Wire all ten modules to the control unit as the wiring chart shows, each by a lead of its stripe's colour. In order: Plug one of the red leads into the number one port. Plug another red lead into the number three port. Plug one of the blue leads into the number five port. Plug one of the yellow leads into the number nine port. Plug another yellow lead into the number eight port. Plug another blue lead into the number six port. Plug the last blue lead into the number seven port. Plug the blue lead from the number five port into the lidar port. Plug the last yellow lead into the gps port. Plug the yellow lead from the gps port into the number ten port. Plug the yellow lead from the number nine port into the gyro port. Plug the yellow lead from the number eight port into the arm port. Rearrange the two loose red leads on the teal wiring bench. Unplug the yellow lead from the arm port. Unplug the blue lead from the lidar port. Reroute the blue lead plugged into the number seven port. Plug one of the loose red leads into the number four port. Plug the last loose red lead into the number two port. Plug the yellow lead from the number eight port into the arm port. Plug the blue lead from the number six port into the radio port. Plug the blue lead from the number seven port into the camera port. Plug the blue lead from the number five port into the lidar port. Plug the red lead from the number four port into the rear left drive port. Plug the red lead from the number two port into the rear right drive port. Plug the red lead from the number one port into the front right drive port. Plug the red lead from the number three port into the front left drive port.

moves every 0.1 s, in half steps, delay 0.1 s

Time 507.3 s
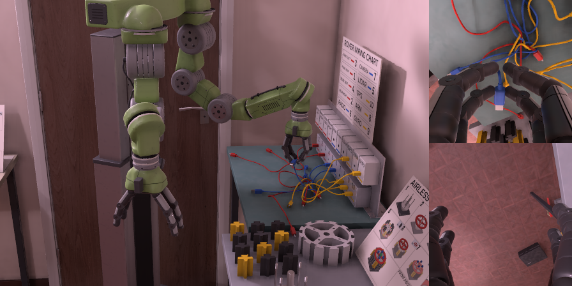C522 R459667532496600500597504475126t518426647i518574647m482574647r482426647e452631605 L577701698499600498593501462004t518510647i518490646m482486648r482513647e508659731

L486504492498524500500m500524489r500478490
L490502494498518500500i500499501
L492502496500514500500m500524488r500477489
L494502498500510500500m500525488
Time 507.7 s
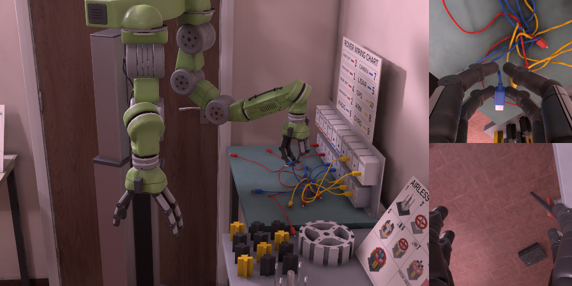C522 R459667532496600500597504475126t518426647i518574647m482574647r482426647e452631605 L574702695499600498585500447004t518510647i518490647m482487647r482513647e506661731

L496502500500506500500r500476489
L498500500m500526487
Li500499500r500476488
Lr500475488
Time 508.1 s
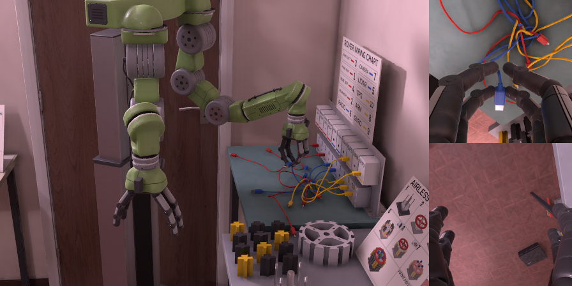C522 R459667532496600500597504475126t518426647i518574647m482574647r482426647e452631605 L573702695499600499583500444004t518510647i518490647m482487647r482513647e506661731

Lm500527486
Lr500474487
Lm500528486
hold
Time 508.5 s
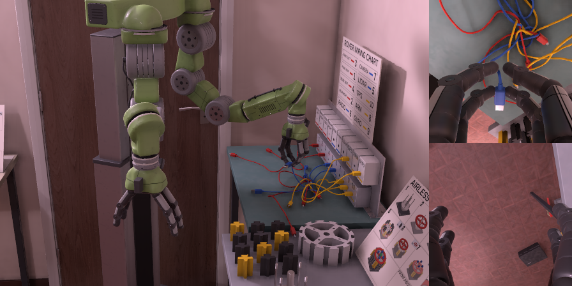C522 R459667532496600500597504475126t518426647i518574647m482574647r482426647e452631605 L573702695499600499583500444004t518510647i518490646m482487647r482513647e506661731

Lm500528485r500473486
Lm500529485
Lr500472486
Lm500529484
Lm500530484r500471485
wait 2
Lm500531483
Lr500470484
hold
Lm500532482r500469484
Lr500469483
Lr500468483
Lm500533482
Lm500533481r500468482
Lm500534481
Lr500467482
Lm500534480r500467481
Lr500466481
Lm500535480
Lm500535479
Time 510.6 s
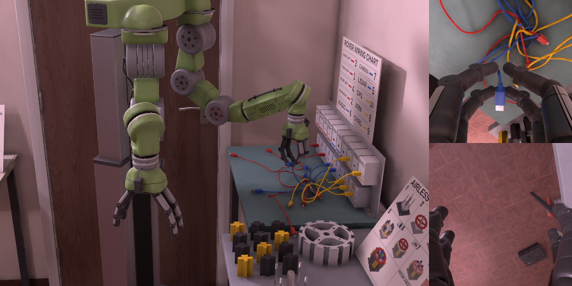C522 R459667532496600500597504475126t518426647i518574647m482574647r482426647e452631605 L573702695499600499583500445004t518510647i518490647m482487647r482513647e506661731

Lr500465480
Lm500536479
Li500500501m500536478
Lr500464479
hold
hold
Li500499500
hold
hold
Lm500536477r500464478
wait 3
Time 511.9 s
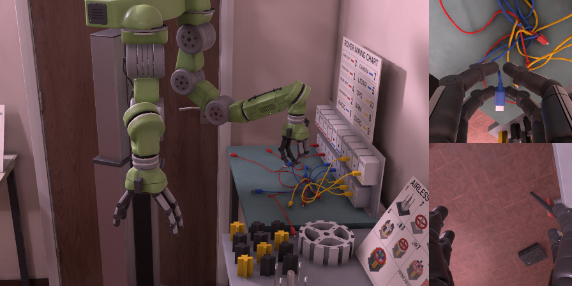C522 R459667532496600500597504475126t518426647i518574647m482574647r482426647e452631605 L573702695499600499583500445004t518510647i518490647m482487647r482513647e506661731

hold
Li500498500
hold
hold
hold
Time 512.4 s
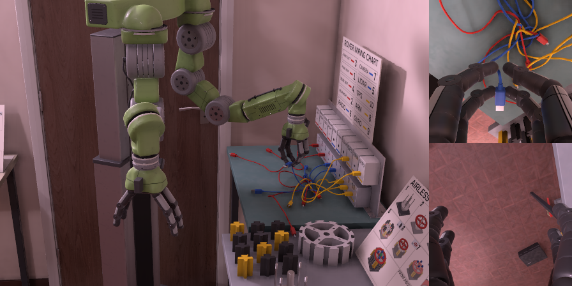C522 R459667532496600500597504475126t518426647i518574647m482574647r482426647e452631605 L573702695499600499583500445005t518510647i518489647m482488647r482513647e506661731

Lr500464477
hold
Li500501500
hold
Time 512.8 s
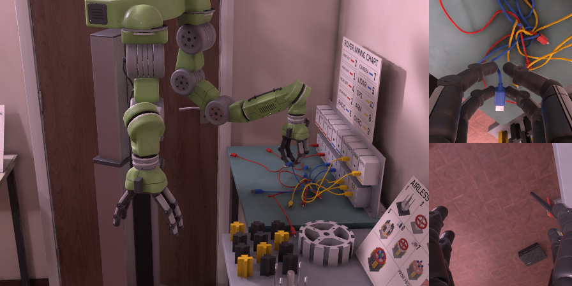C522 R459667532496600500597504475126t518426647i518574647m482574647r482426647e452631605 L573702695499600499583500445005t518510647i518489647m482487647r482513647e506661731

hold
hold
hold
hold
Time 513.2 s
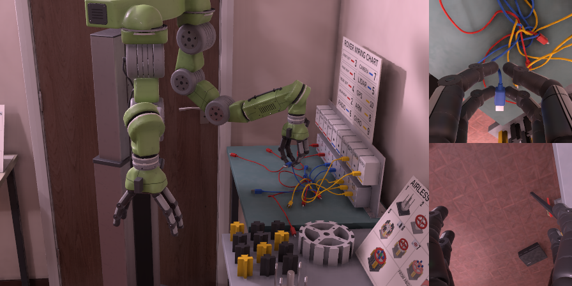C522 R459667532496600500597504475126t518426647i518574647m482574647r482426647e452631605 L573702695499600499583500445004t518510647i518489647m482487647r482513647e506661731

hold
hold
hold
hold
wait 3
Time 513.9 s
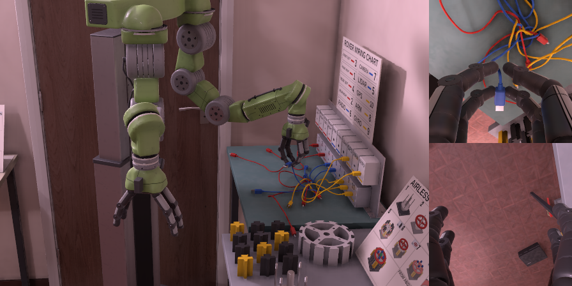C522 R459667532496600500597504475126t518426647i518574647m482574647r482426647e452631605 L573702695499600499583500445004t518510647i518489647m482487647r482513647e506661731

hold
hold
hold
hold
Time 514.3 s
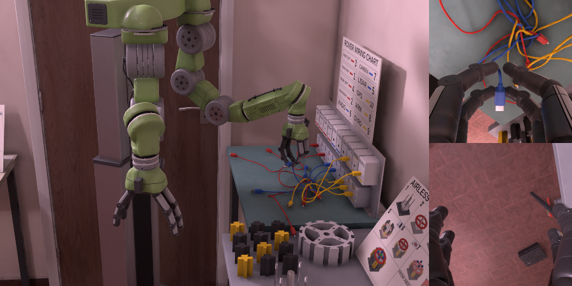C522 R459667532496600500597504475126t518426647i518574647m482574647r482426647e452631605 L573702695499600499583500445004t518510647i518489647m482487647r482513647e506661731

hold
hold
hold
hold
hold
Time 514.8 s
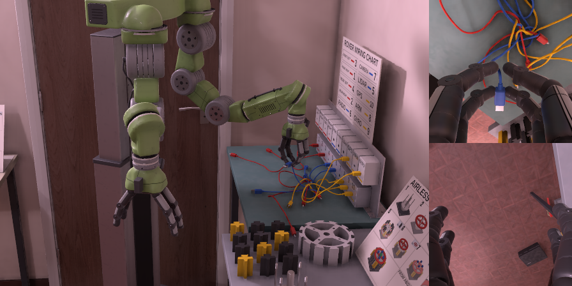C522 R459667532496600500597504475126t518426647i518574647m482574647r482426647e452631605 L573702695499600499583500445004t518510647i518489647m482487647r482513647e506661731

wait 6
Lm500532481r500468481
L496500500500502500500t500495500i500505500m500511496r500489496
L492502498500504500500m500504499r500496499
L484504494498506500500t500495500i500505500m500502499r500497499
Re500502500 L478504490498508500500t500495500i500506500r500497499e484496502
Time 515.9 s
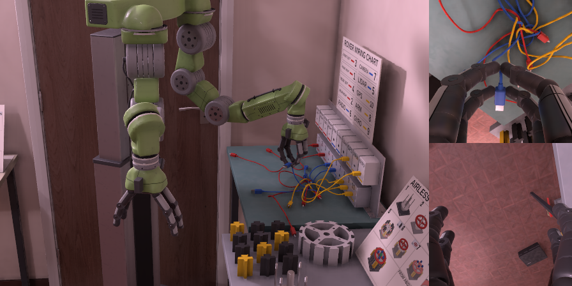C522 R459667532496600500597504475126t518426647i518574647m482574647r482426647e452631605 L572703694499600498582500442000t518506647i518492647m482486648r482514648e505662731

L470508485500510500500t500494500i500507499m500503499
L466510483500512500500i500508499m500503499r500497499
L462514481500514500500t500490495i500515493m500514495r500485495
L462512479500516500500t500480488i500530482m500530485r500470485
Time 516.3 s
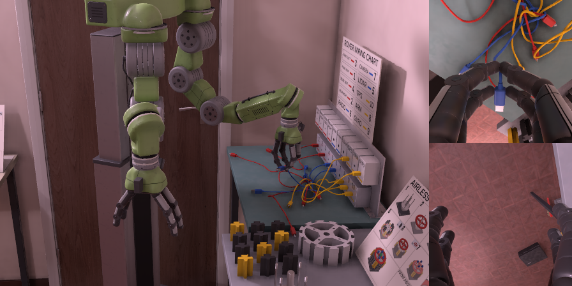C522 R459667532496600500597504475126t518426647i518574647m482574647r482426647e452631604 L566705690499600499577500437000t518505649i518493649m482485648r482514648e501662731

L462512479500514502500t500470479i500542468m500542473r500458473
L462512479500514502500t501468477i500545464m500545468r500455468
L460510479498512500500
L460508479498512500500m500544469
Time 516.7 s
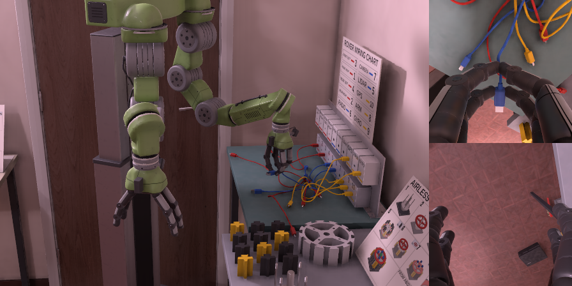C522 R459667532496600500597504475126t518426647i518574647m482574647r482426647e452631604 L556708684498600499569500428000t518502647i518494648m482487647r482512647e496664732

L460508479500510500500r500456469
L460506479500508500500
L458508479498508502500
L458508481498508502500
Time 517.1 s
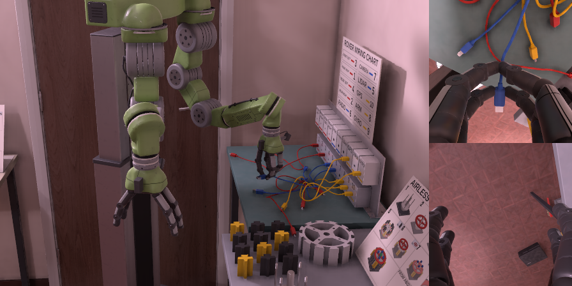C522 R459667532496600500597504475126t518426647i518574647m482574647r482426647e452631604 L547710679498600499564500423000t519502647i518494648m482487647r482512647e492665733

L458508481
L456506481500504500500
L454506479500506502500t500470479
L456506479498506502500m500544469
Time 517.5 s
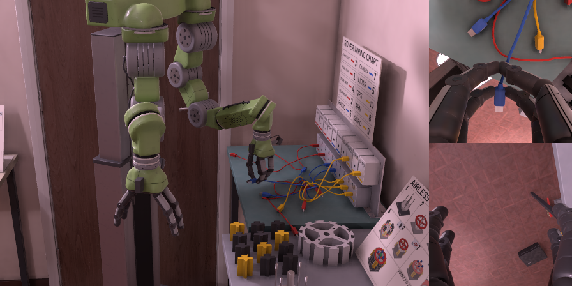C522 R460666532496600500597504475126t518426647i518574647m482574647r482426647e452631604 L539711675498600499561501421000t519502647i518494648m482487647r482512647e489666735

L462506483
L470504489500502500500
L480502492
L490500496
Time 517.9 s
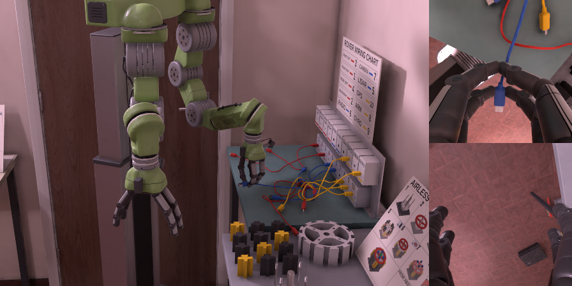C522 R459667532496600500597504475126t518426647i518574647m482574647r482426647e452631604 L532712671498600499559500420000t518502647i518494648m482487647r482512647e487666735

L496500500498502502500
hold
hold
hold
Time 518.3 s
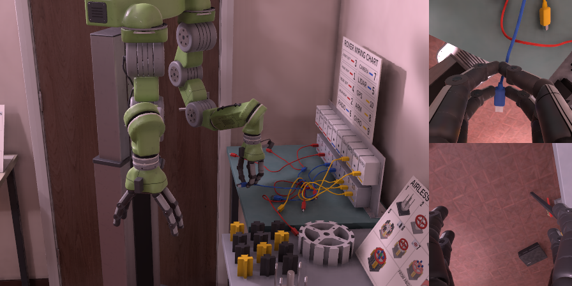C522 R459667532496600500597504475126t518426647i518574647m482574647r482426647e452631604 L532712671498600499559500419000t518502647i518494648m482487647r482512647e487666735

hold
hold
hold
hold
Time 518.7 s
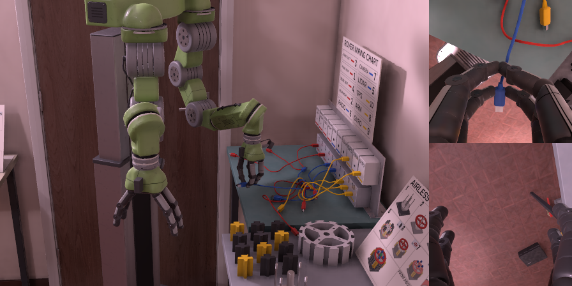C522 R459667532496600500597504475126t518426647i518574647m482574647r482426647e452631604 L532712671498600499559500419000t518502647i518494648m482487647r482512647e487666735

hold
hold
hold
hold
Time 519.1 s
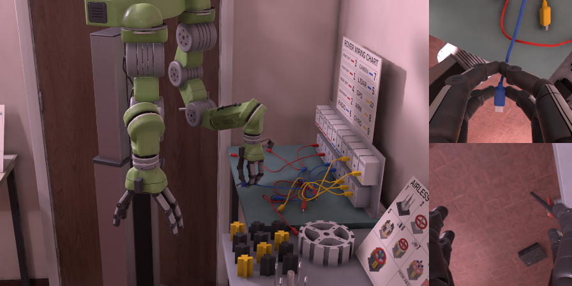C522 R459667532496600500597504475126t518426647i518574647m482574647r482426647e452631604 L532712671498600499559500419000t518502647i518494648m482487647r482512647e487666735

hold
hold
L494500500
L492500498
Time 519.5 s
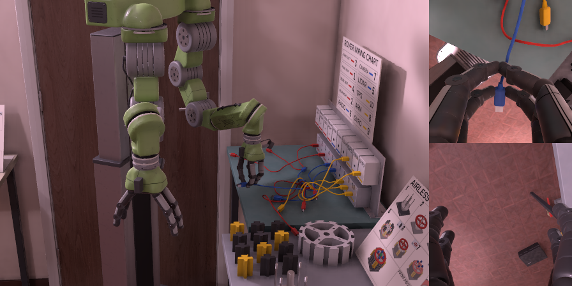C522 R459667532496600500597504475126t518426647i518574647m482574647r482426647e452631604 L532712671498600499559500419000t518502647i518494648m482487647r482512647e487666735

L486500496
L480500492
L474502488500502500500
L470504487
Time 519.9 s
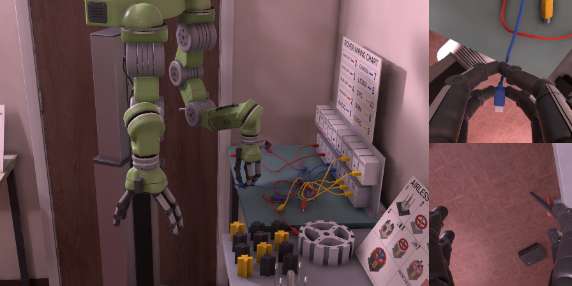C522 R459667532496600500597504475126t518426647i518574647m482574647r482426647e452631604 L528713669498600499558500419000t518502647i518494648m482487647r482512647e487666736

L468506487500502500500
L466504487500502500500
L466504485
L466504485
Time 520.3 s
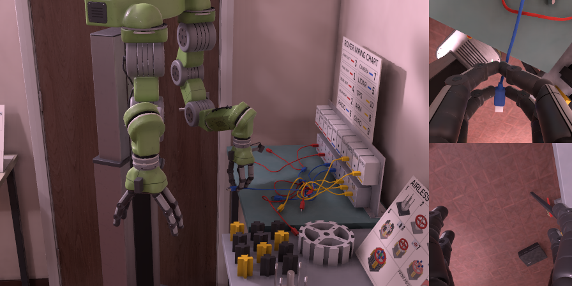C522 R459667532496600500597504475126t518426647i518574647m482574647r482426647e452631604 L522714666498600499557501418000t519502647i518494648m482487647r482512647e486666736

L472504489498502500500
L478502492
L484500496500502502500
L490500498
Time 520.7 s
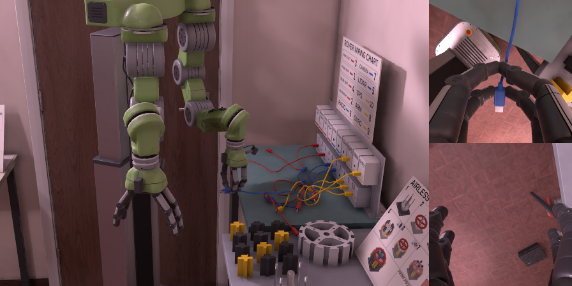C522 R459667532496600500597504475126t518426647i518574647m482574647r482426647e452631604 L517715663498600499556501417000t518502647i518494648m482487647r482512647e485666736

hold
hold
hold
hold
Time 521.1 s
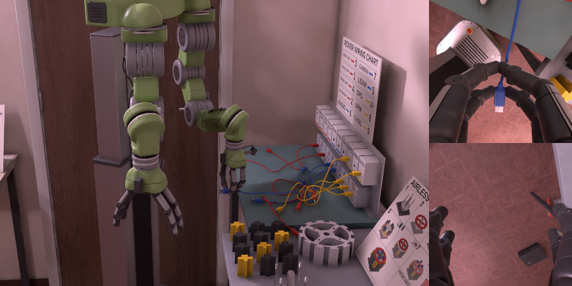C522 R459667532496600500597504475126t518426647i518574647m482574647r482426647e452631604 L516715663497600499556501417000t518502647i518494648m482487647r482512647e485666735

hold
hold
hold
hold
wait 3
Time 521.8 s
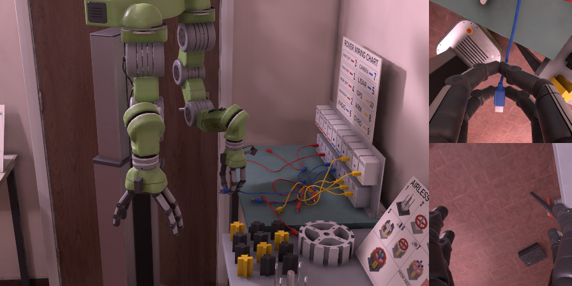C522 R459667532496600500597504475126t518426647i518574647m482574647r482426647e452631604 L516715663497600499556501417000t518502647i518494648m482487647r482512647e485666735

hold
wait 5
L496498502
L492496500498500500500
L484494498498500502500
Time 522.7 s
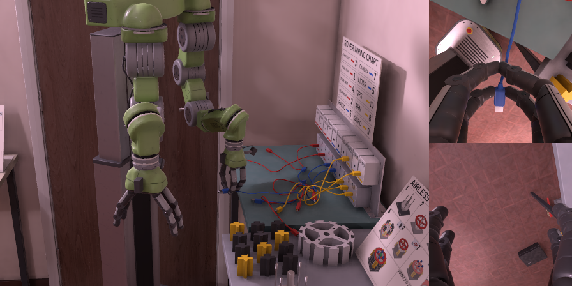C522 R459667532496600500597504475126t518426647i518574647m482574647r482426647e452631604 L516715662497600499556501417000t518502647i518494648m482487647r482512647e485666736

L478492498496502506500
L472490497496502508500
L468486493494502508500
L462486493494502510500
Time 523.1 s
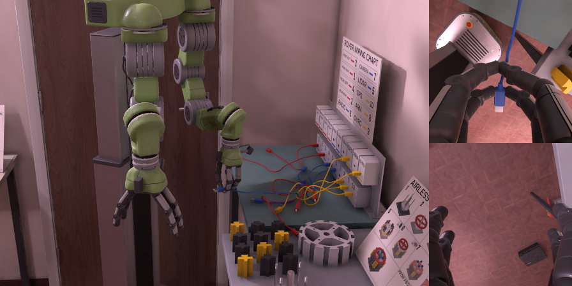C522 R459667532496600500597504475126t518426647i518574647m482574647r482426647e452631604 L510713661493600496555501416000t518502647i518494648m482487647r482512647e485665737

L460484493494502510500
L462484493496502510500
L462484493496502510500
L462486493496502510500
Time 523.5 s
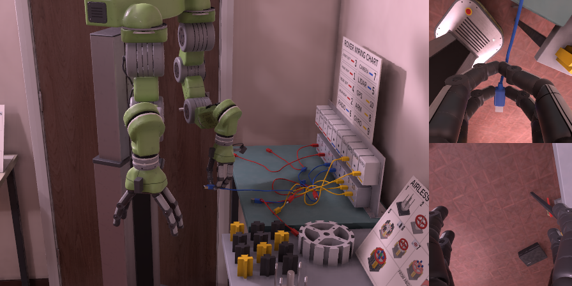C522 R459667532496600500597504475126t518426647i518574647m482574647r482426647e452631604 L501709659486599493554502416000t518502647i518494648m482487647r482512647e484663737

L460486493494502510500
L460486493494502512500
L462486493494502512500
L462486493494502510500
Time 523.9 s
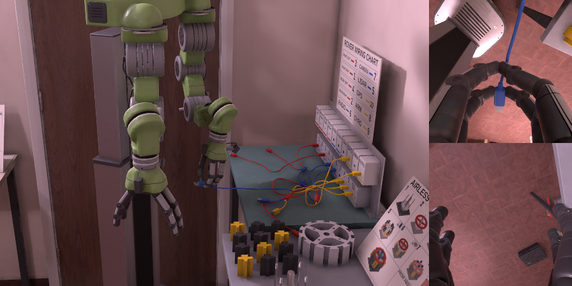C522 R459667532496600500597504475126t518426647i518574647m482574647r482426647e452631604 L493706656478597490552503415000t519502647i518494648m482487647r482512647e484662738

L464488495496502508500
L468488495496502508500
L474490496496500508500
L482492496498500506500
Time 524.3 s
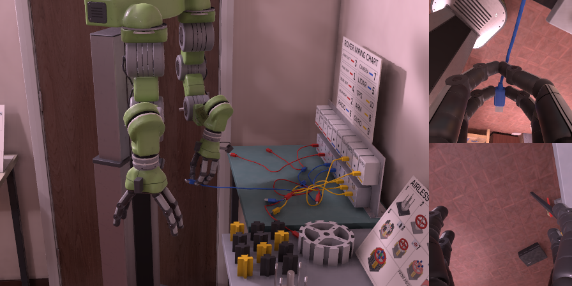C522 R459667532496600500597504475126t518426647i518574647m482574647r482426647e452631604 L486704655473595487551503414000t519502647i518494648m482487647r482512647e483662739

L488496498
hold
L498498502
hold
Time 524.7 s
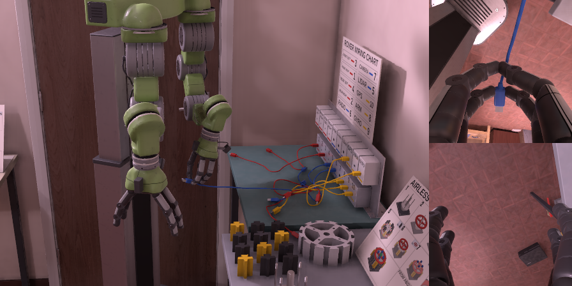C522 R459667532496600500597504475126t518426647i518574647m482574647r482426647e452631604 L485703654472595487551504414000t519502647i518494648m482487647r482512647e483661738

hold
hold
hold
hold
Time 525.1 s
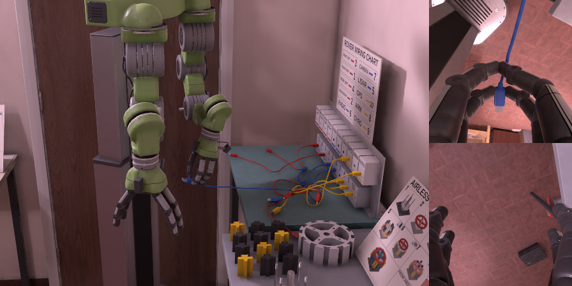C522 R459667532496600500597504475126t518426647i518574647m482574647r482426647e452631604 L485703654472595487551504414000t519502647i518494648m482487647r482512647e483661738

hold
hold
hold
hold
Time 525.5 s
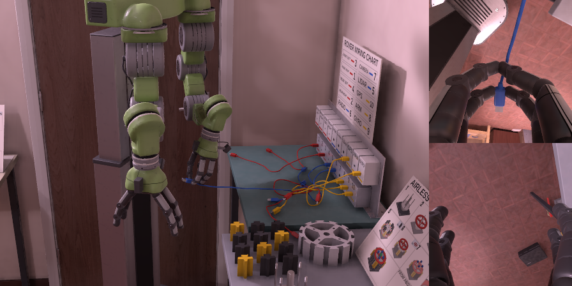C522 R459667532496600500597504475126t518426647i518574647m482574647r482426647e452631604 L485703654472595487551504414000t519502647i518494648m482487647r482512647e483661738

hold
hold
hold
L496498502498500502500
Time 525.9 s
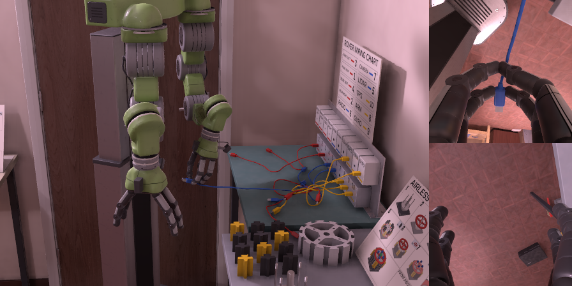C522 R459667532496600500597504475126t518426647i518574647m482574647r482426647e452631604 L485703654472595487551504414000t519502647i518494648m482487647r482512647e483661738

L494496502
L492494502498500504500
L488492502498502504500
L484488500496502506500
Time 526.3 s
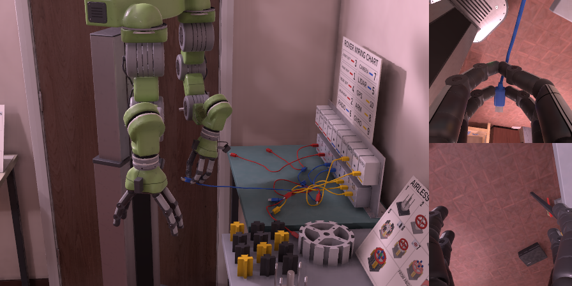C522 R459667532496600500597504475126t518426647i518574647m482574647r482426647e452631604 L484702654470594486551504414000t519502647i518494648m482487647r482512647e483661739

L480484500496502508500
L478484500496500510500
L478484500496500510500
L478484500494502510500
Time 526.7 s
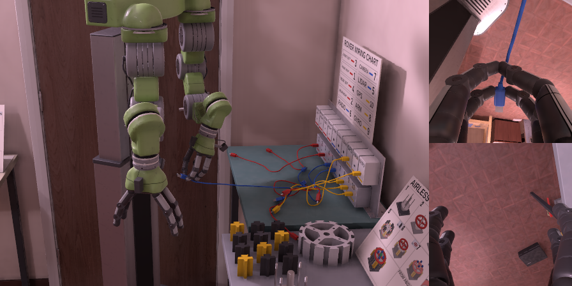C522 R459667532496600500597504475126t518426647i518574647m482574647r482426647e452631604 L479699653464592484550505414000t519502647i518494648m482487647r482512647e483661739

L478484498494502510500
L478484498496502510500
L478482500496502510500
L478484500496502510500
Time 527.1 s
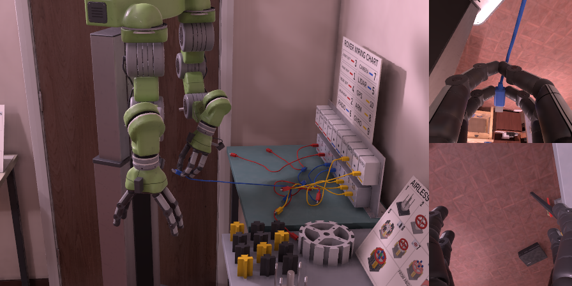C522 R459667532496600500597504475126t518426647i518574647m482574647r482426647e452631604 L475695653458589482549505413000t519502647i518493648m482487647r482512647e483660740

L478484500496500510500
L478484500496500510500
L478484498494502510500
L480486498496502508500
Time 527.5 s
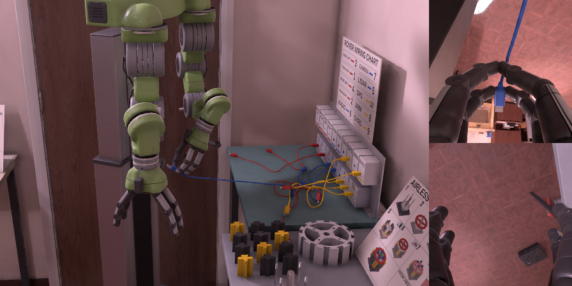C522 R459666532496600500597504475126t518426647i518574647m482574647r482426647e452631604 L470691652451585479547506412000t519502647i518493648m482487647r482512647e483660741

L486490500498500506500
L490494502498500504500
L492496502498500504500
hold
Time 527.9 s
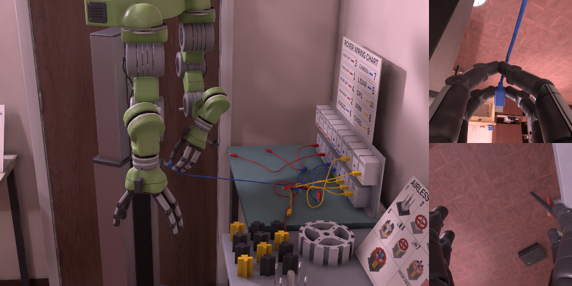C522 R459667532496600500597504475126t518426647i518574647m482574647r482426647e452631604 L468690652449583479547506412000t519502647i518493648m482487647r482512647e483659741

hold
hold
hold
L496498502
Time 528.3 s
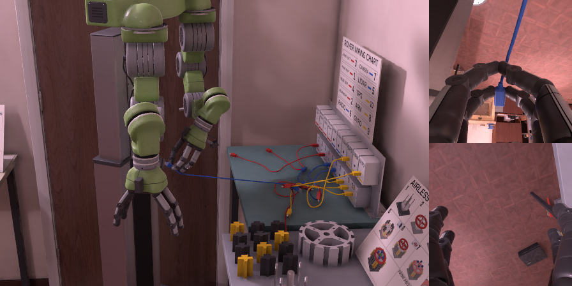C522 R459667532496600500597504475126t518426647i518574647m482574647r482426647e452631604 L468690652448583478547507412000t519502647i518493648m482487647r482512647e483660741

hold
hold
hold
hold
